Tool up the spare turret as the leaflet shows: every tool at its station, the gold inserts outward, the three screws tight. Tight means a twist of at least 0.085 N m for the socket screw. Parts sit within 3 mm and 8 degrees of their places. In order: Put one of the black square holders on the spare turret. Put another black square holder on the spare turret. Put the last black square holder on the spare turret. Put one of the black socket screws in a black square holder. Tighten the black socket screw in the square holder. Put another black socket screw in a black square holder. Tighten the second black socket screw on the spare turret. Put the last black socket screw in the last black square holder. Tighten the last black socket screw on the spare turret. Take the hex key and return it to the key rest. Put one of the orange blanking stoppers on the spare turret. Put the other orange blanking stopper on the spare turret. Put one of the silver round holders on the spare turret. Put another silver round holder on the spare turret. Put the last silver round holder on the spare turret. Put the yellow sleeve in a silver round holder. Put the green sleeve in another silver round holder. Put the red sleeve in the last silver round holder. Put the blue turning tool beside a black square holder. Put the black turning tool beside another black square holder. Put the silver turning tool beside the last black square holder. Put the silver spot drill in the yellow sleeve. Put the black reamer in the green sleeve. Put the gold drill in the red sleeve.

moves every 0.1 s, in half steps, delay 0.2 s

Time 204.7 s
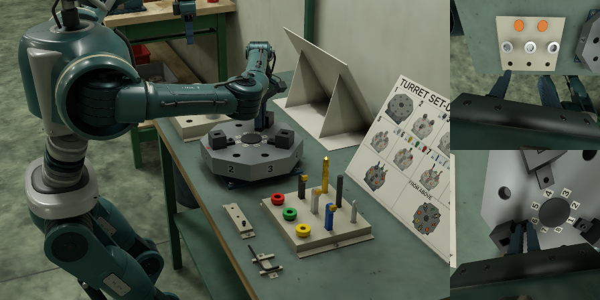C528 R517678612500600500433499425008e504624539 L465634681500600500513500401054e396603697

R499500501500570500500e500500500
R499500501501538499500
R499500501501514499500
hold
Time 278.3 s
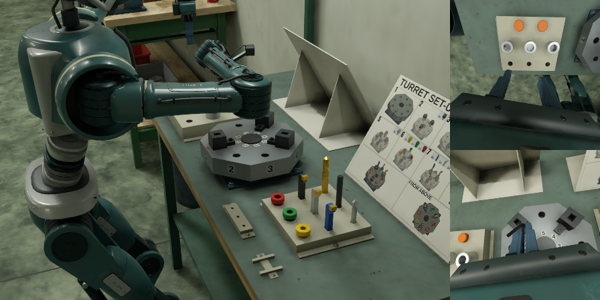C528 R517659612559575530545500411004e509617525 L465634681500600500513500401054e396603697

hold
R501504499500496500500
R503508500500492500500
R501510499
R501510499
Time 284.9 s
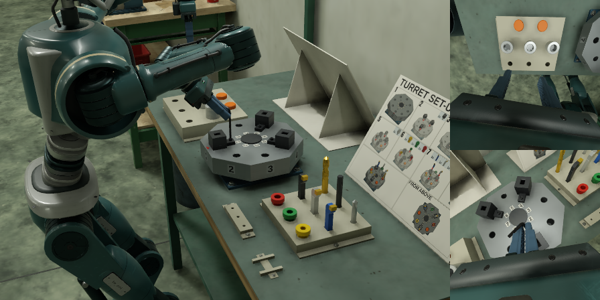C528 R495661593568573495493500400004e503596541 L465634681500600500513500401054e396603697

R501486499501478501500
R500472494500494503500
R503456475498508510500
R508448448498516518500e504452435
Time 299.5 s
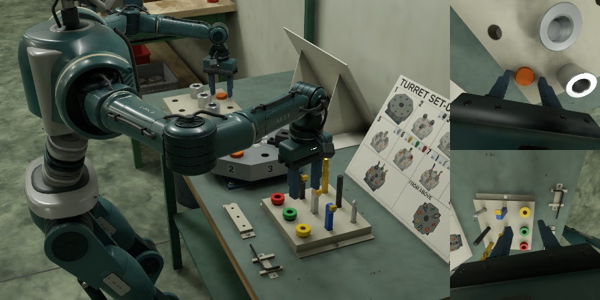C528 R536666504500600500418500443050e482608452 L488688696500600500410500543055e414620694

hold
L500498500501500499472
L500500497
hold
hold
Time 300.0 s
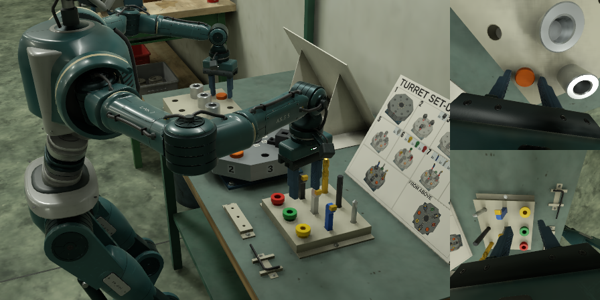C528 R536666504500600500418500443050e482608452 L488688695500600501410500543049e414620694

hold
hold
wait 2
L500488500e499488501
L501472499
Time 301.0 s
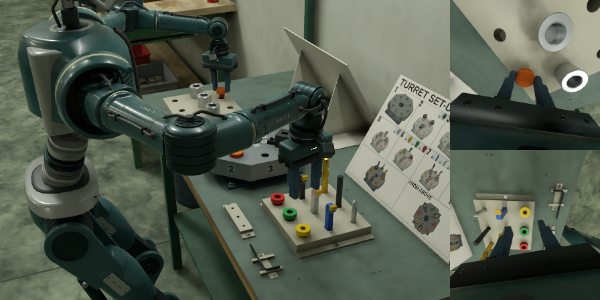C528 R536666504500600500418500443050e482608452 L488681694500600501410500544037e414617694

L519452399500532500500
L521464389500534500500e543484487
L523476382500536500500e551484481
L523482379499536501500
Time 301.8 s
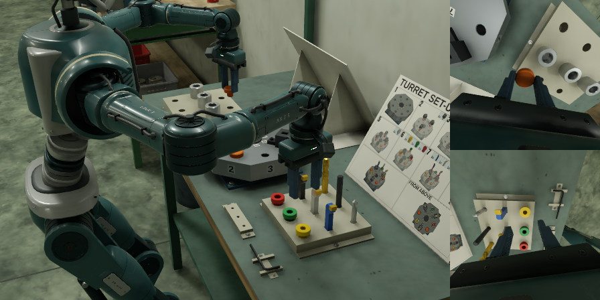C528 R536666504500600500418500443050e482608452 L497665650500600501440500580037e430612688

L519522399499530499500
L516532418499524499500
L510534452499514501500
L502530479499506501500
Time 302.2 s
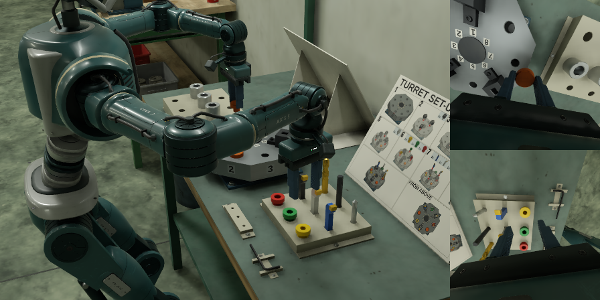C528 R536666504500600500418500443050e482609452 L501669627500600501462500592037e444612678

L500518494499502499500
hold
hold
hold
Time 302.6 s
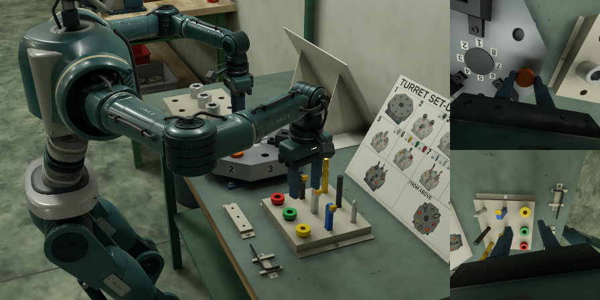C528 R536666504500600500418500443050e482609452 L502674622500600500467500594037e448616674

L500510500
L503520500
L503524500
L500520500
L500520500
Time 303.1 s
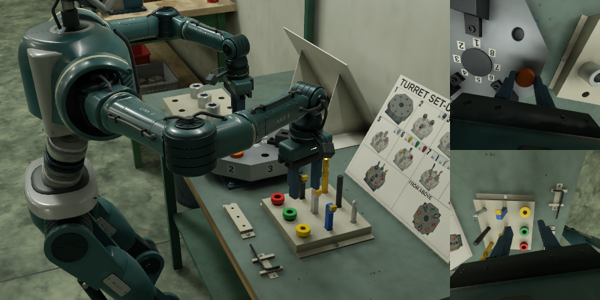C528 R536666504500600500418500443050e482609452 L502677622500600500466500594037e448617674

L500518500
L500510500
hold
hold
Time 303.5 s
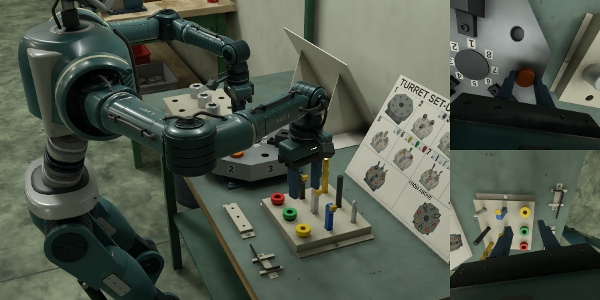C528 R536666504500600500418500443050e482609452 L502680622500600500466500594037e448619674

L500504500500500500514
L500502500
L500498500
hold
hold
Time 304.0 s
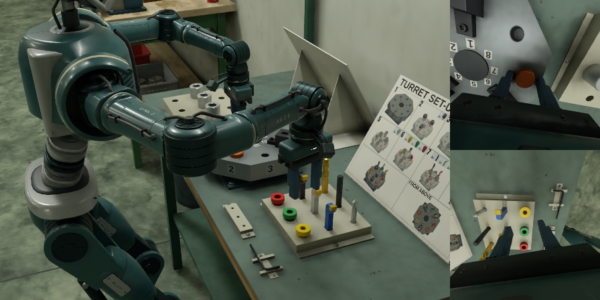C528 R536666504500600500418500443050e482609452 L502681622500600500466500594051e448619674

hold
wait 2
L500486500
L499470501500500500514
L491452514500494500500
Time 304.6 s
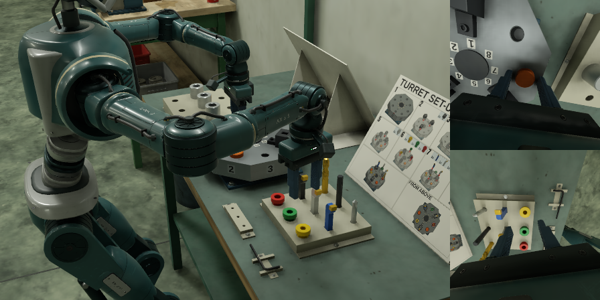C528 R536666504500600500418500443050e482609452 L502680622500600500466500594051e448619674

L479446533500484500500
L462456564500472500500e449470546
Re500494500 L447474589499462501500
L440492605499456501500
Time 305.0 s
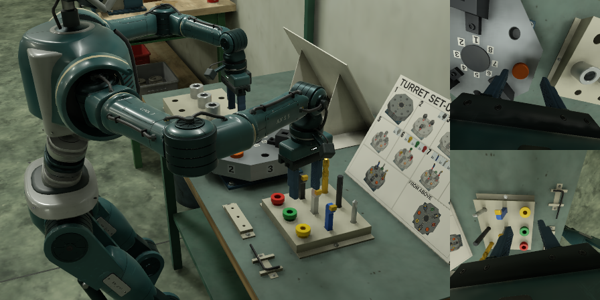C528 R536666504500600500418500443050e482609452 L500671625501600500461500592065e445615677

L440510605500456500500
L446532591501462501500
L457546574501468501500
L474558545501480501500
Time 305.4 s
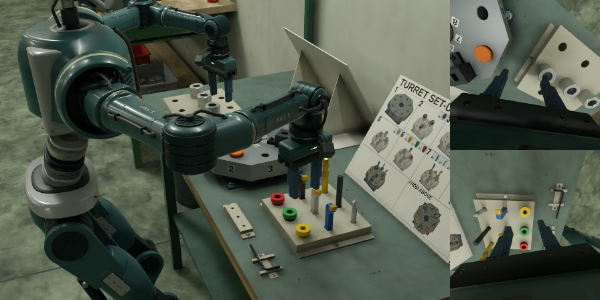C528 R536666504500600500418500443050e482608452 L488669646501600500435501576065e426612690

L490560518
L498552504500498500500
L500536500
L500518500
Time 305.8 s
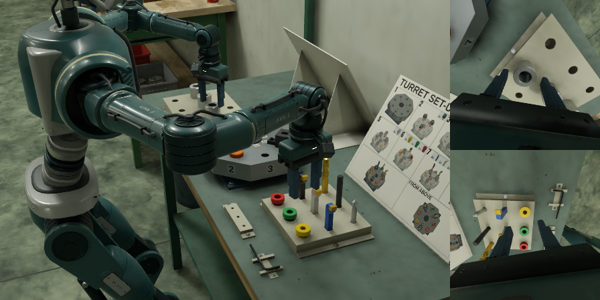C528 R536666504500600500418500443050e482608452 L482680657500600500424500565065e416617693

L500506500
hold
hold
L503500500500500500472
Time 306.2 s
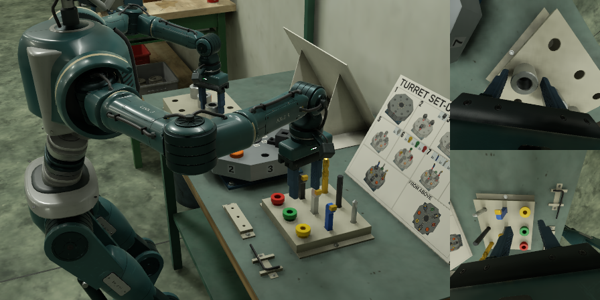C528 R536666504500600500418500443050e482608452 L482685657500600500424500565065e416619693

hold
L503502500
hold
hold
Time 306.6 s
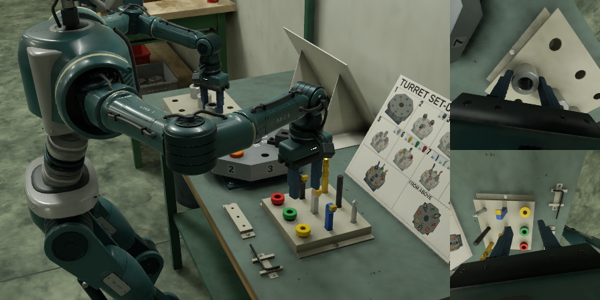C528 R536666504500600500418500443050e482608452 L482685657500600500424500565048e417619693

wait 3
L503488500
L503474500
L500452500
L500438497
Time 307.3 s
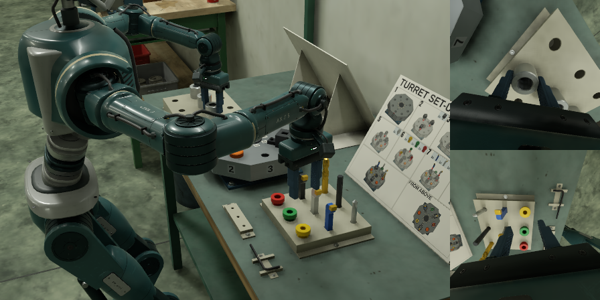C528 R536666504500600500418500443050e482608452 L482684657500600500424500565048e417619693

L504428490
L512428478500498500500
L524432447500496500500e548470484
L536440419500492500500
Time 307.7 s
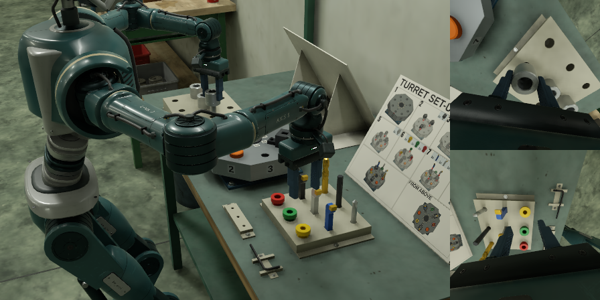C528 R536666504500600500418500443050e482608452 L483671656500600500424500564048e417615693

L545452399500492500500
L548466394500490500500
L549474389500490500500
L549478389500490500500e586486431
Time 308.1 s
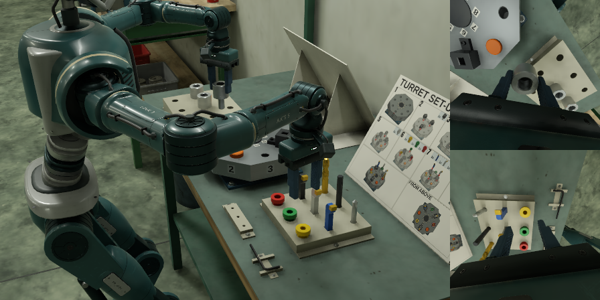C528 R536666504500600500418500443050e482608452 L491660638500600500420500560048e431610688

L549484389499490499500e582482421
L549488387499490499500
L548492388500490500500
L549492387499490499500
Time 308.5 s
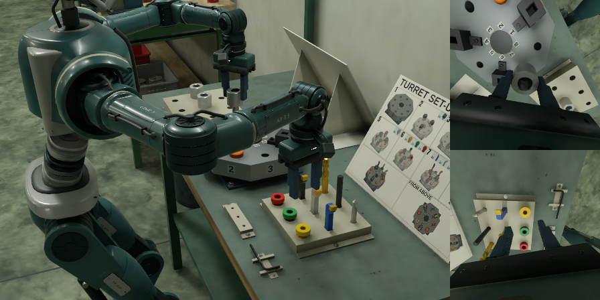C528 R536667504500600500418500443050e482608452 L502657614500600500416500554048e450607672

L548500388500490497500
L546508392500490497500e545498396
L543520403500492500500e535504398
L537530423500494500500e523514414
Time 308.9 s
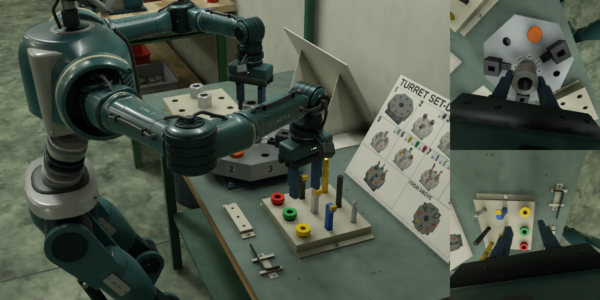C528 R536666504500600500418500443050e482608452 L512657589500600500412500547048e464607651

L522532454499496499500e512520449
L510526482e503512483
L504516499
L501504501500500500500
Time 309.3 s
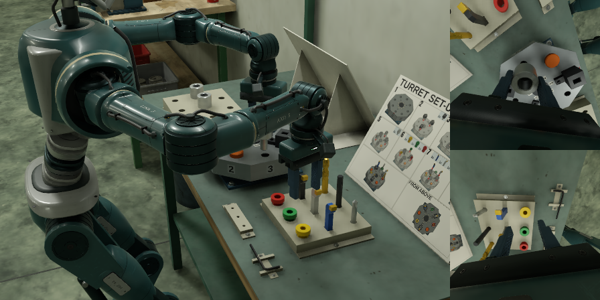C528 R536666504500600500418500443050e482607452 L519663575500600500410500543048e470609633

hold
hold
L501504501
L501512501
L501522501
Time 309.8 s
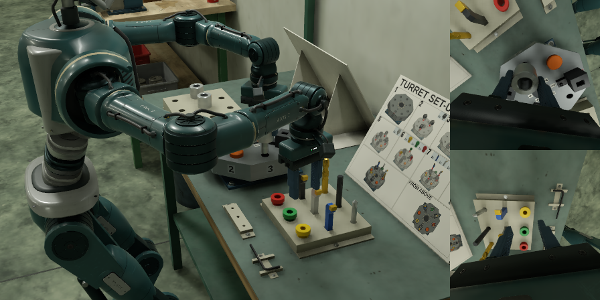C528 R536666504500600500418500443050e482607452 L519665575500600500410500543048e470610632

L501528501
L500536500
L500536500
L500528500
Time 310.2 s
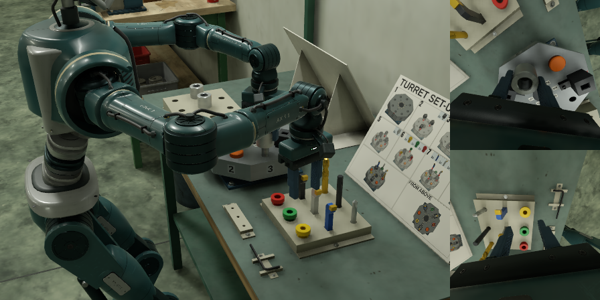C528 R536666504500600500418500443050e482607452 L519670575500600500410500543048e470613632

L500518500
L500508500
hold
hold
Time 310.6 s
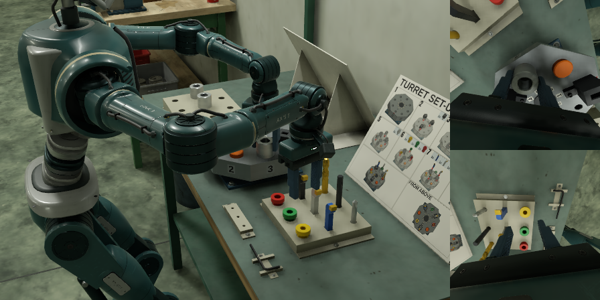C528 R536666504500600500418500443050e482607452 L519677575500600500410500543048e470617632

L500496500
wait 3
L500500500500500500514
hold
hold
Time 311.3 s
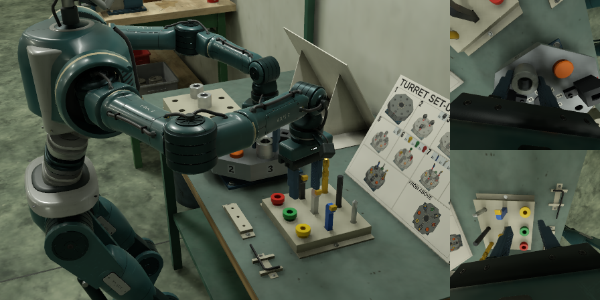C528 R536666504500600500418500443050e482607452 L519677575500600500410500543048e470617632

hold
hold
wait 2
L500486500
L499468501500500500503
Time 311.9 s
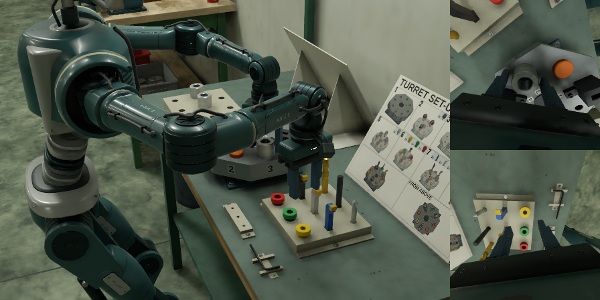C528 R536666504500600500418500443050e482607452 L519677575500600500410500543062e470617632

L496446507
L491432520
L479434553
Re500502500 L464446587e475470593
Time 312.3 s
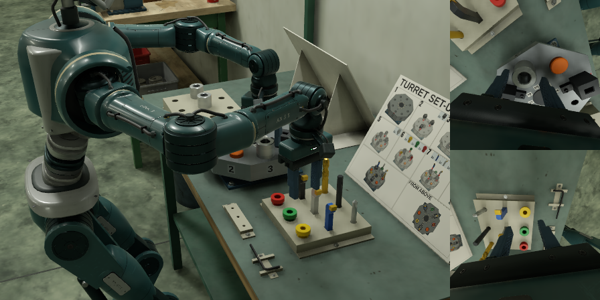C528 R536666504500600500418500443050e482607452 L519670575500600500410500543062e470614633

L454464611e458476615
L448482619
L446496623
L446502623
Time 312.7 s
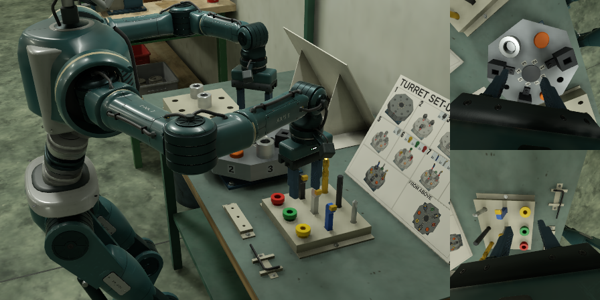C528 R536666504500600500418500443050e482608452 L512658592501600500410501543065e464607651

L446508623
L446510620e415506587
L448512622e408502577
L446516623e402506571
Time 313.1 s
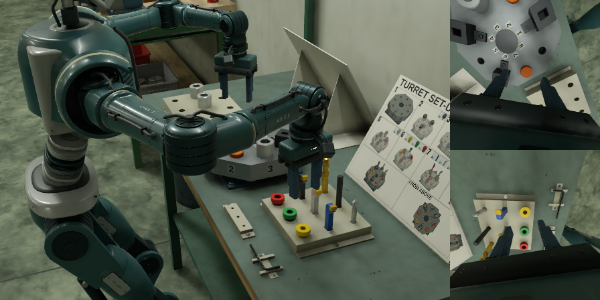C528 R536666504500600500418500443050e482608452 L500658618501600500410501543065e449609674

L446518623e400508560
L448518622
L446524620
L449532618
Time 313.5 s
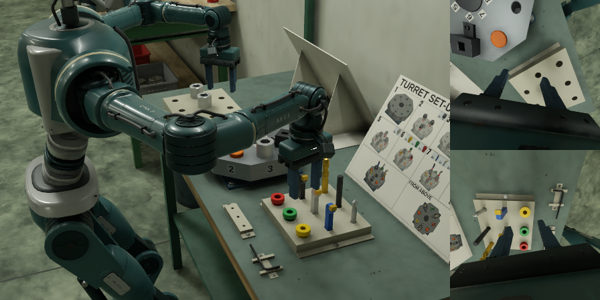C528 R536666504500600500418500443050e482608452 L489661645501600500410501543065e428610689

L454548608
L460562594
L476570562
L491568528
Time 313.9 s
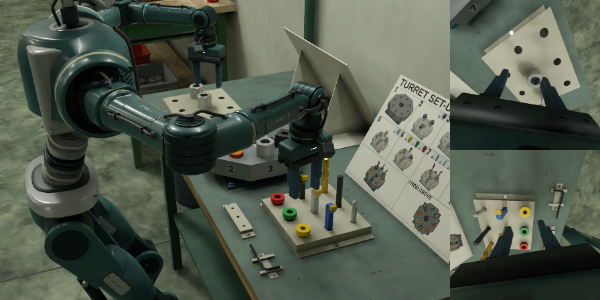C528 R536666504500600500418500443050e482608452 L478668670500600499410500543065e407613696

L497556508e500506500
L499540501e507504499
L503518500
hold
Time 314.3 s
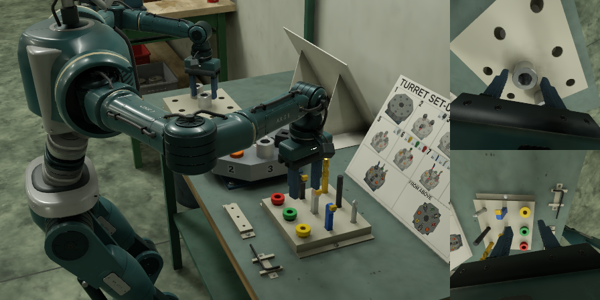C528 R536666504500600500418500443050e482608452 L474683678500600500410500543065e402616696

L500500500
hold
L500500500500500500473
hold
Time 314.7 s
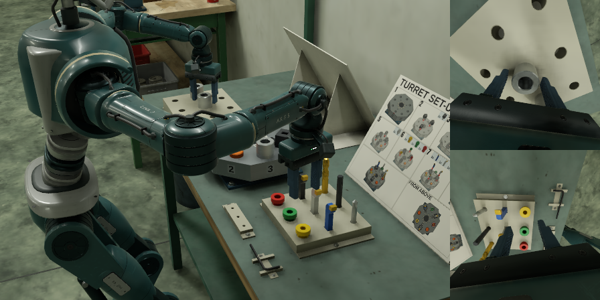C528 R536666504500600500418500443050e482608452 L474685678500600500410500543065e403617696

L499500499
hold
hold
hold
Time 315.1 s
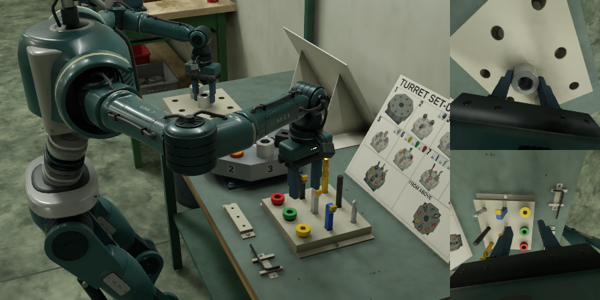C528 R536666504500600500418500443050e482608452 L474685678500600500410500543048e402617696

hold
L499486499
L499468499
L500446500
L500434497
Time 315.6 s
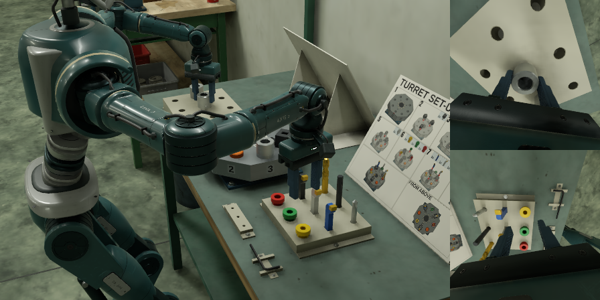C528 R536666504500600500418500443050e482608452 L474684678500600500410500543048e402617696

L502422484
L506418463
L517424431
L522440399
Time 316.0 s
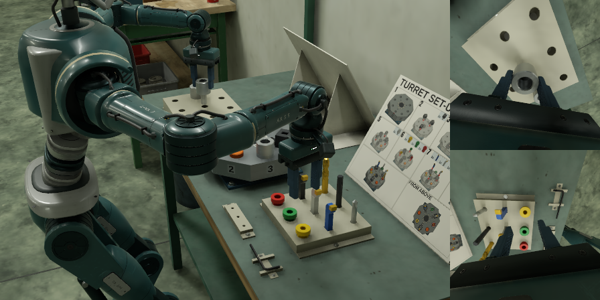C528 R536666504500600500418500443050e482608452 L474670676500600500410500543048e402613697

L525458382e575484486
L526470373e584480475
L524480375
L526484373
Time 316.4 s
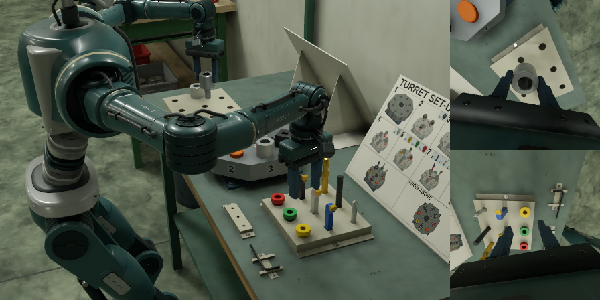C528 R536666504500600500418500443050e482608452 L479658654500600500410500543048e413610695

L527490372
L526500370
L521516383e585504438
L518528406e566508445
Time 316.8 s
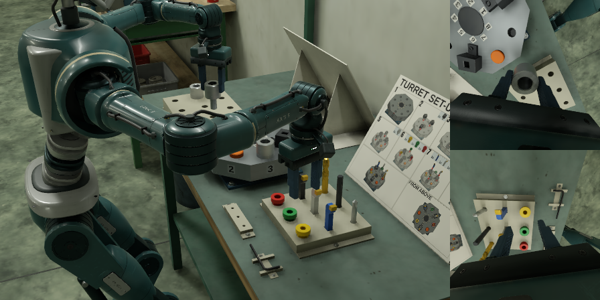C528 R536666504500600500418500443050e482608452 L485656627500600500410500543048e434608686

L513532444e539512463
L506530475e516512485
L502516496
hold
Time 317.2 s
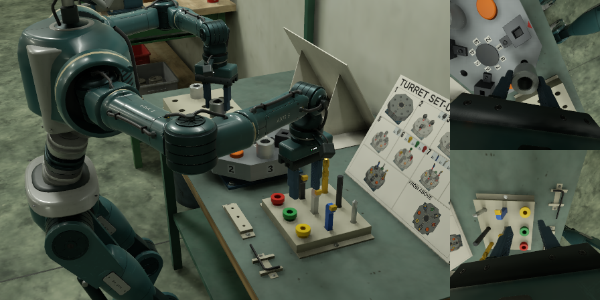C528 R536667504500600500418500443050e482607452 L488663609500600500410500543048e449610674

hold
hold
L500504500
L501514499
L501524499
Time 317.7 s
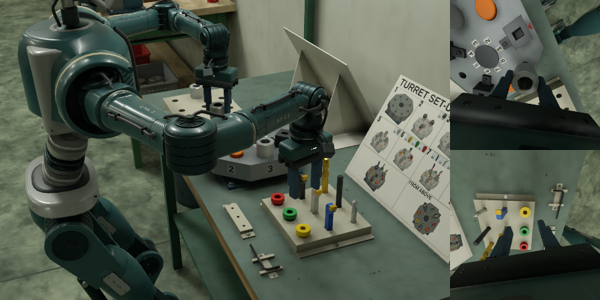C528 R536666504500600500418500443050e482608452 L488664609500600500410500543048e449611674

L500530500
L500538500
L500538500
L500528500
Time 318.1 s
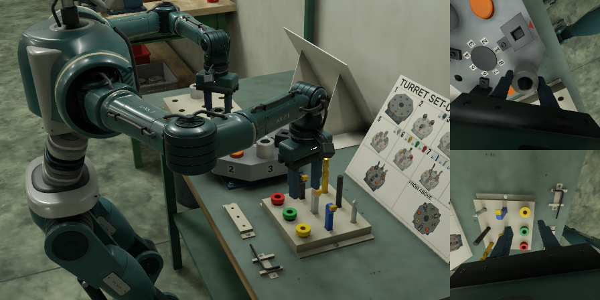C528 R536666504500600500418500443050e482608452 L488670609500600500410500543048e449614673

L500518500
hold
L500500500
hold
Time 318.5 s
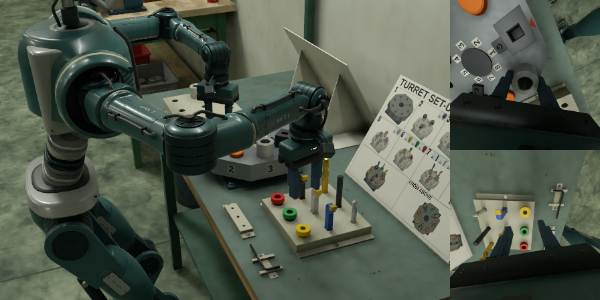C528 R536666504500600500418500443050e482608452 L488677609500600500410500543048e449618673

hold
L500496500
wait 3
L500500500500500500514
L500502500500500500513
hold
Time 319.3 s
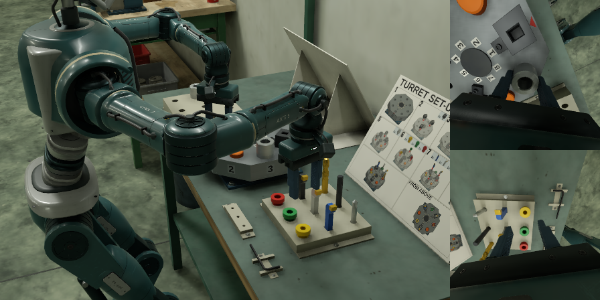C528 R536666504500600500418500443050e482608452 L488677609500600500410500543048e449618673

hold
hold
hold
L499486499
L499470501500498500503
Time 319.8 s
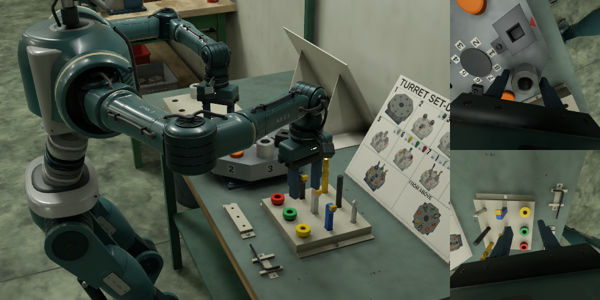C528 R536666504500600500418500443050e482608452 L488677609500600500410500543061e449618673

L498448504
L497434514500500500500
L489434549
L481444584
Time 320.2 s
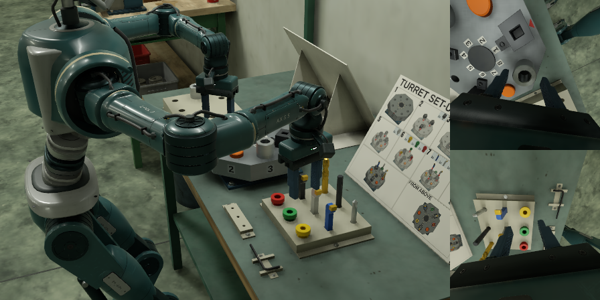C528 R536666504500600500418500443050e482608452 L488669610500600500410500543064e449615674

L475464610
L473482620e408490560
L470494622e400492554
L469500624
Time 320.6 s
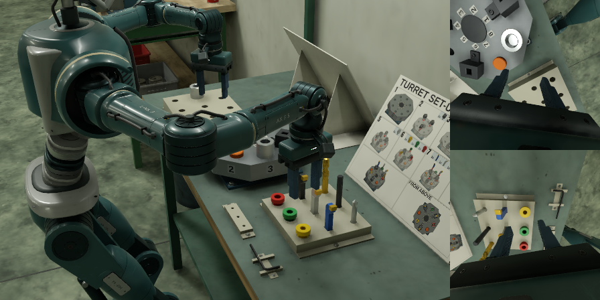C528 R536666504500600500418500443050e482608452 L484658629500600500410501543064e436610684

L469506627
L470510628
L470518625
L470524622e425502511
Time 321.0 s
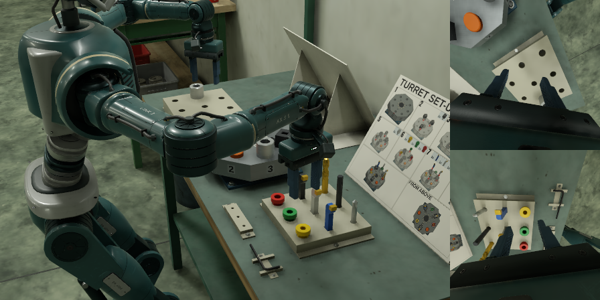C528 R536666504500600500418500443050e482609452 L477659656500600499410500543064e415610694

L470530620
L472536615
L473552608
L478564593
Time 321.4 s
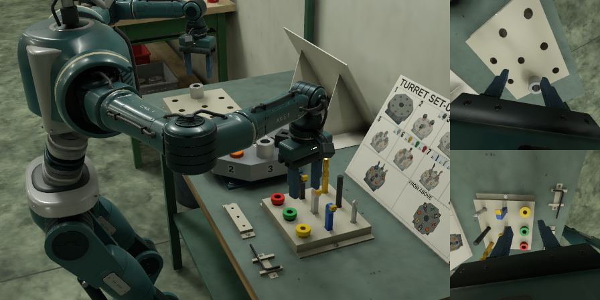C528 R536666504500600500418500443050e482608452 L470664683500600499410500543064e398611697

L486570558
L495568524
L501556507
L501538501
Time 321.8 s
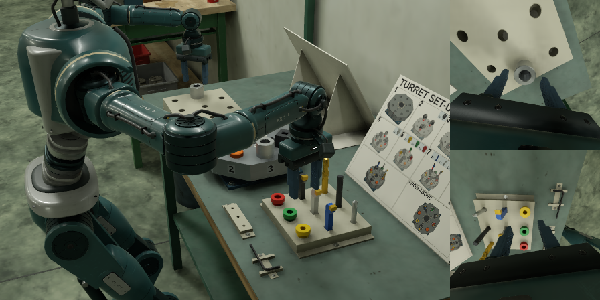C528 R536666504500600500418500443050e482608452 L466678699500600499410500543064e392614697

L501520499
hold
hold
hold
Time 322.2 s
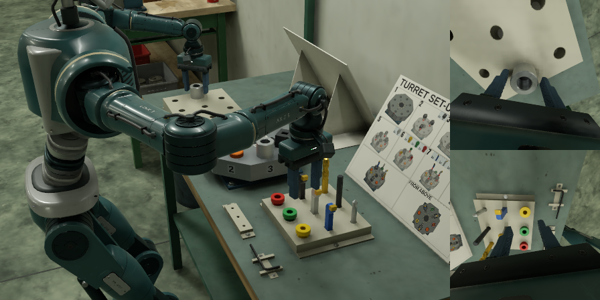C528 R536666504500600500418500443050e482608452 L466685700500600500410500543064e393616697

L501500499500500500473
L503500500
hold
hold
hold
